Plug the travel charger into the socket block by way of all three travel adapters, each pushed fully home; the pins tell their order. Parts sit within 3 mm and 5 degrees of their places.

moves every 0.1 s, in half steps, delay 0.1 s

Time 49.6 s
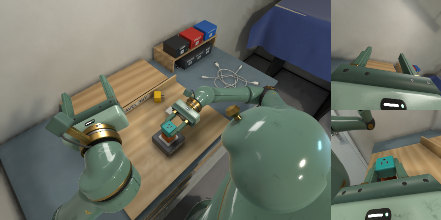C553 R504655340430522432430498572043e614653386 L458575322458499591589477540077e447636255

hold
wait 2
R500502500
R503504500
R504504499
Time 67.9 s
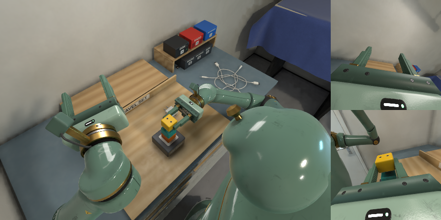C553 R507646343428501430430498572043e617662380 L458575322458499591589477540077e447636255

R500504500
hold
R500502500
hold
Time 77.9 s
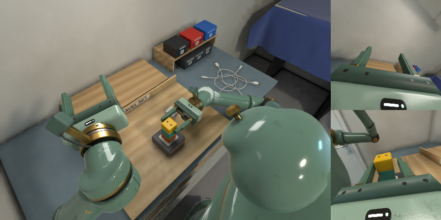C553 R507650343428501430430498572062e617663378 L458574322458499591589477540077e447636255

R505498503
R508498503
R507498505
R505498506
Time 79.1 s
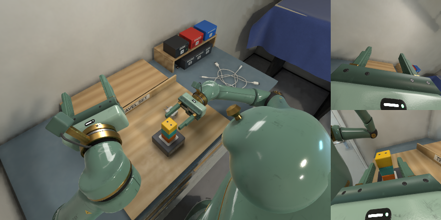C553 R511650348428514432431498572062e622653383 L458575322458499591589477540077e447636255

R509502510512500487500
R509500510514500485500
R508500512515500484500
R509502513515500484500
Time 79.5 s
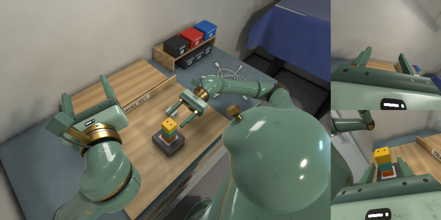C553 R512650350430526433431499572062e622647386 L458575322458499591589477540077e447636255

R509502513515500484500
R509500513515500484500
R510500515515500484500
R510502515517500483500
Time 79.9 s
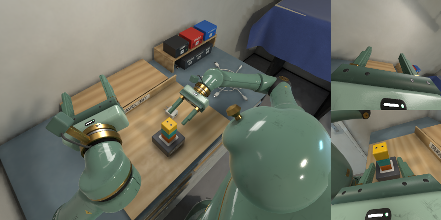C553 R514651354435544438431499572062e621640389 L458575322458499591589477540077e447636255

R508502515518498481500
R508502515518496481500
R508502515518492481500
R509502513517486483500
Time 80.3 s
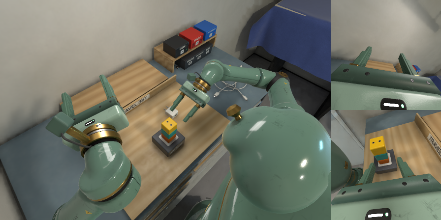C553 R516651357442558443429499571062e618637391 L458575322458499591589477540077e447636255

R509502516519484483500
R509500516519482483500
R509500516519482483500
R509502516521480484500
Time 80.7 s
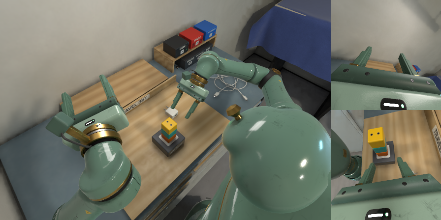C553 R518652361459574447420500561062e608635395 L458575322458499591589477540077e447636255

R507502517524480484500
R507502520524478484500
R506504519523478487500
R506504519525476489500
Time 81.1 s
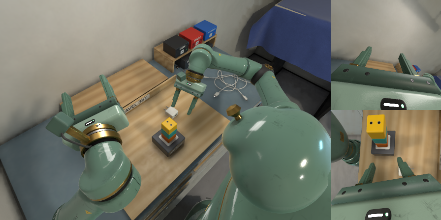C553 R520653366476586455412500547062e599630397 L458575322458499591589477540077e447636255

R506504519525476489500
R504504520523476490500
R502504520525476492500
R500504518525476492500
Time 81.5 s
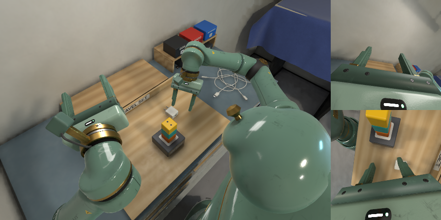C553 R521654370489594467405500532062e594626398 L458575322458499591589477540077e447636255

R499506517524474494500
R497508518524474494500
R496510517524474497500
R498510515524474497500
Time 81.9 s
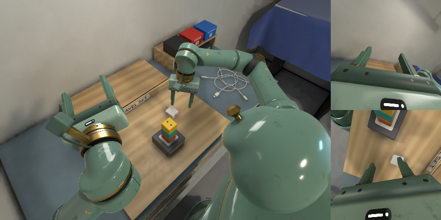C553 R520655374499599484401501513062e589620399 L458575322458499591589477540077e447636255

R498510513524472500500
R495510512523472501500
R494512511523474501500
R494512508521474503500
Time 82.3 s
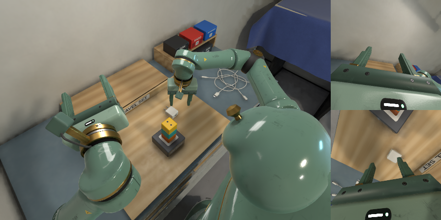C553 R519658378501600504401501490062e586616399 L458575322458499591589477540077e447636255

R495510507520474504500
R495510507520476504500
R495510507517476504500
R494510505515474505500
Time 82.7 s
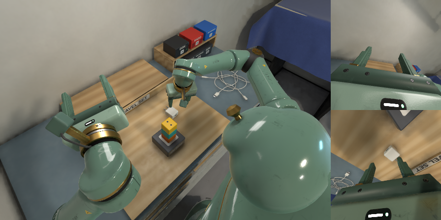C553 R518661380496598519404502471062e586615398 L458575322458499591589477540077e447636255

R494510502515474505500
R496508501514476506500
R496508501510478505500
R497510500505478503500
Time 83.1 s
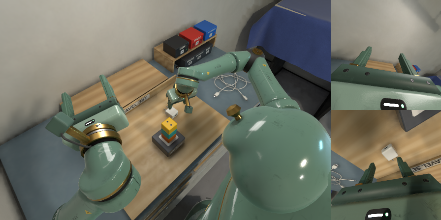C553 R516663381487595527412502453062e587616399 L458575322458499591589477540077e447636255

R496508498503478503500
R497508497501478501500
R497508497500480500500
R497508497500480500500
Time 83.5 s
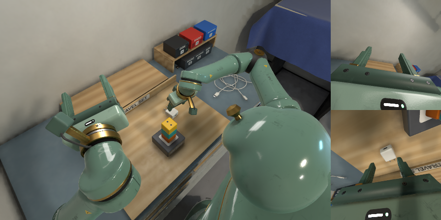C553 R515665381482595527420502441062e589617399 L458575322458499591589477540077e447636255

R499508496500482500500
R499506496500482500500
R499506499500484500500
R499504499499486501500
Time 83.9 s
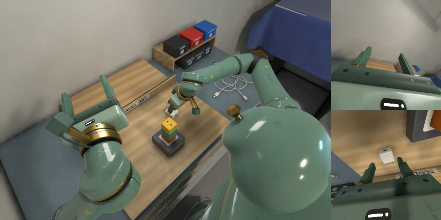C553 R514667380478595524430502428062e591618399 L458575322458499591589477540077e447636255

R500502497
R501500499500498500500
hold
hold
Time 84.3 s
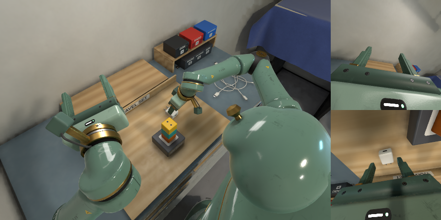C553 R514667380477595522434502425062e592618399 L458575322458499591589477540077e447636255

R499512501
R494524502
R491530505
R491530505
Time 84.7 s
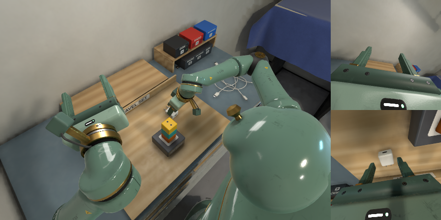C553 R513672381477595522434502425062e591620399 L458575322458499591589477540077e447636255

R494528505
R494528505
R494526505
R494524505
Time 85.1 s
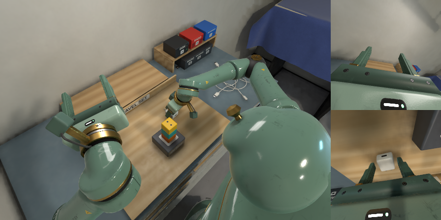C553 R511678382477595522434502425062e590623398 L458575322458499591589477540077e447636255

R497514503
hold
hold
R501500499500500500460
R501500499500500500460
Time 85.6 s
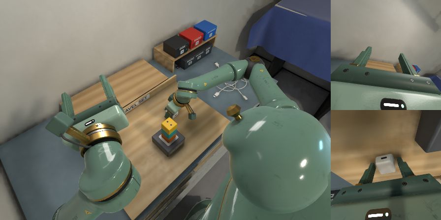C553 R511680383477595522434502425062e590624398 L458575322458499591589477540077e447636255

R501498499500502500460
R500498500500502500490
R499498499500500500490
R501498499500498500490
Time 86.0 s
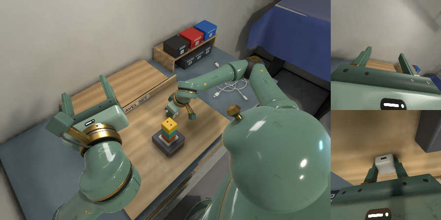C553 R511680383477595522433502426043e590624398 L458575322458499591589477540077e447636255

R501498499
hold
hold
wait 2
R500494500
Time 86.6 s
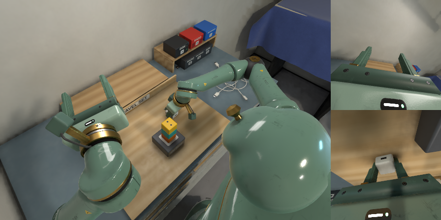C553 R511680383477595522434502425043e590624398 L458575322458499591589477540077e447636255

R500488500
R501484499
R501482499
R501480499
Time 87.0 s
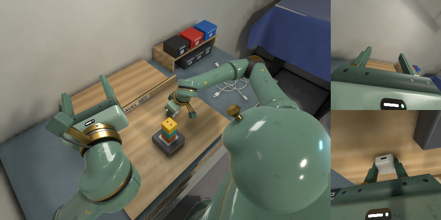C553 R511678383477595522434502425043e590623398 L458575322458499591589477540077e447636255

R501480499
R501478499497502497500
R501478499495502494500
R503478497492500491500
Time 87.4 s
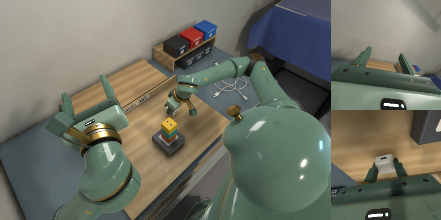C553 R511673383479596521433502426043e589620399 L458575322458499591589477540077e447636255

R503476497491500490500
R504474496488504487500
R505474493488510487500
R505474493485514486500
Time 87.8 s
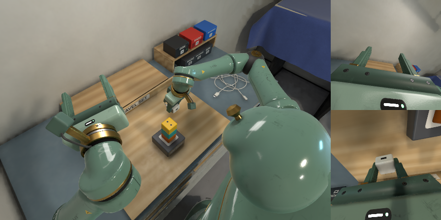C553 R512668382487598514432501427043e587618399 L458575322458499591589477540077e447636255

R506472495485516486500e482494497
R506472492485518486500
R505472490484520485500
R505470490482520486500
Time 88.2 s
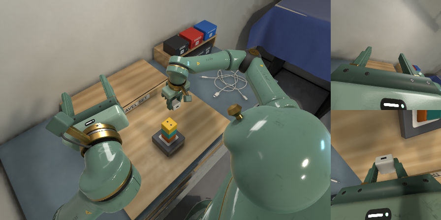C553 R513663380499600503423501436043e583616398 L458575322458499591589477540077e447636254

R505468490481522488500
R506468489481522488500
R505468488478524487500
R504468486477524489500
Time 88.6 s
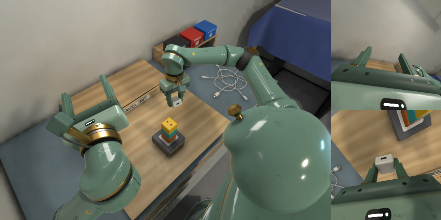C553 R514655378509599485412501452043e580613398 L458575322458499591589477540077e447636254

R504466486477524489500
R505466485476524492500
R504466483476526492500
R501466483475526493500
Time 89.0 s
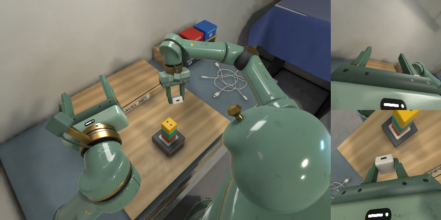C553 R515649375511594468406500467043e579612397 L458575322458499591589477540077e447636254

R500466482473526494500
R501466480475528496500
R501468480475528496500
R500468479475526498500
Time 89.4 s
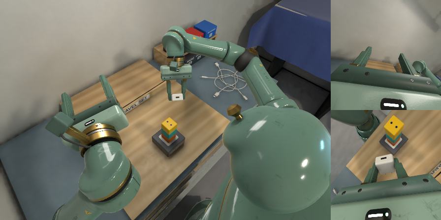C553 R515641371507586449401500488043e580614398 L458575322458499591589477540077e447636254

R499468477474526501500
R499468477474526501500
R497470476474526501500
R496472474474528504500
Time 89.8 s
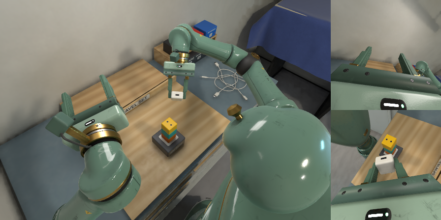C553 R515635366495574433400500508043e584620398 L458575322458499591589477540077e447636254

R495474473476528506500
R496476471476526506500
R495478473477526507500
R495482473478526509500
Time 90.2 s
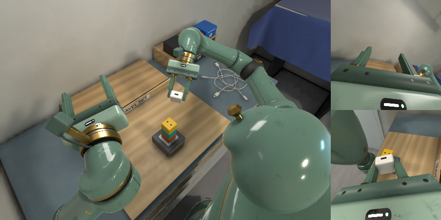C553 R513629359477561424404500528043e590627398 L458575322458499591589477540077e447636254

R493486471481524509500
R493488471481524509500
R492492473481524509500
R493496474482522510500
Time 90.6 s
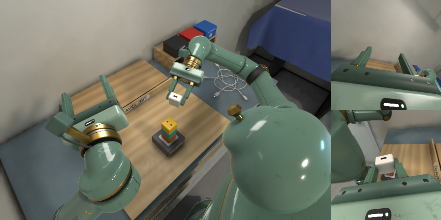C553 R511627353459547422411499546043e598632397 L458575322458499591589477540077e447636254

R492498475485522510500
R491500478487522509500
R491504478490520509500
R493508483493518507500
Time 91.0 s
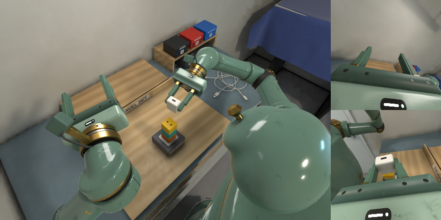C553 R509627347441534427422499562043e607637394 L458575322458499591589477540077e447636254

R492508485497518503500
R492508485500516500500
R494510487500514500500
R495510488
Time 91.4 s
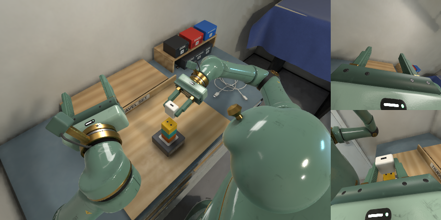C553 R507629344433533433429499570043e610637394 L458575322458499591589477540077e447636254

R497508487
R497508487
R496506490
hold
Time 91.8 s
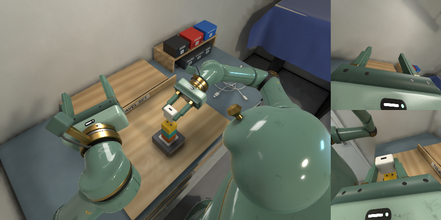C553 R506631342432532434430499572043e610638393 L458575322458499591589477540077e447636254

hold
hold
R500504500
R500508500
R501510501500500503500
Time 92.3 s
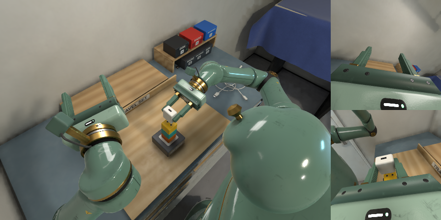C553 R506632342432532434430499572043e610639393 L458575322458499591589477540077e447636254

R501510501
R500508500
R501508499
hold
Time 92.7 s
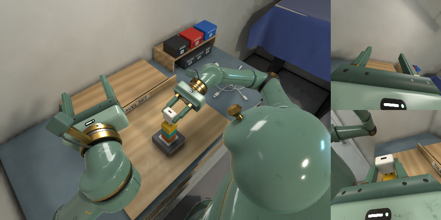C553 R506634342432532434430498572043e611640393 L458575322458499591589477540077e447636254

hold
hold
R500500500
R501502499
R503506497500500497500
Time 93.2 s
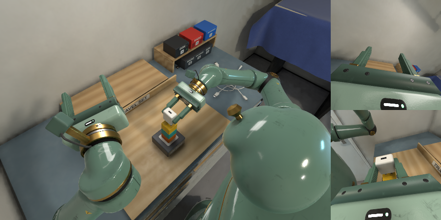C553 R506635342432532434430498572043e611640393 L458575322458499591589477540077e447636254

R501506499
R501506499
R503508500500500500500
R503508500
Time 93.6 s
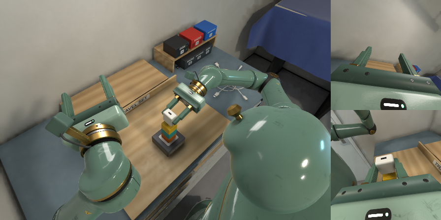C553 R506636342432532434430499572043e611640392 L457575322458499591589477540077e447636254

R503508500
R501498499
hold
hold
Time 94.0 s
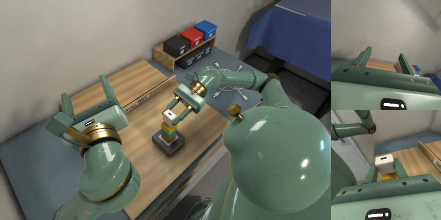C553 R506637342432532434430499572043e611640392 L457575322458499591589477540077e447636254

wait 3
R503500500
R503506500
R503512500501500499500
R501516499
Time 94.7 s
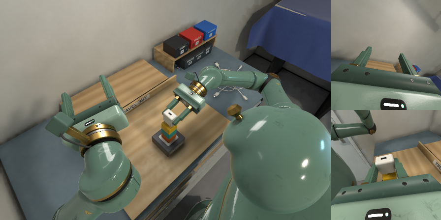C553 R506637342432532434430498572043e612640392 L458575322458499591589477540077e447636254

R501512499503500497500
R503510500
R501512501502500496500
R501514501
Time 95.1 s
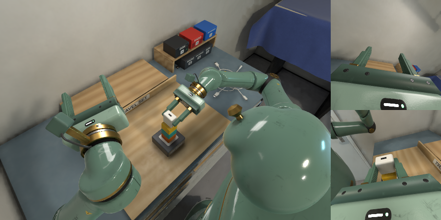C553 R506638342432532435430498572043e612641392 L458575322458499591589477540077e447636254

hold
R503514500
R503514500
hold
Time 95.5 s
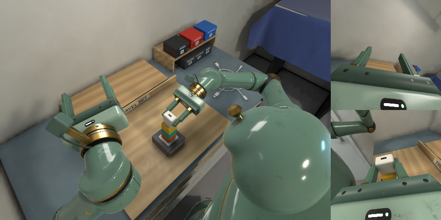C553 R506639342432532435430498572043e612641392 L458575322458499591589477540077e447636254

R503512500
R503514500
hold
R501514501
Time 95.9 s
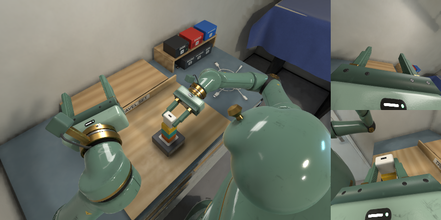C553 R506639342431532435430498572043e612641392 L458575322458499591589477540077e447636254

R501516501
hold
hold
R503518500
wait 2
R500502500500500500540
R500504500500500497540
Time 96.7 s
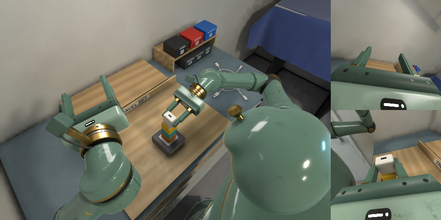C553 R506639342431532434430498572043e612641392 L458575322458499591589477540077e447636254

R501504499500500497540
R504500499501498499512
R508500506
R515500514
